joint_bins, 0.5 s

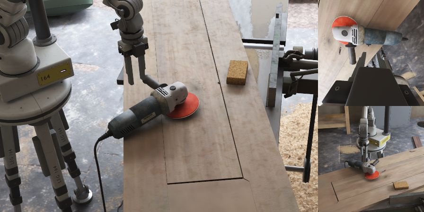R joints -25 24 7 98 -4 59 32, 438 242 173, 0 -1 -100, 2 -100 1, 30. Torso joints 230. Camera 1625 -356 1092, -69 39 -61, 53 84 -7

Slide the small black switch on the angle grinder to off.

127 130 128 130 128 123 129 94 128
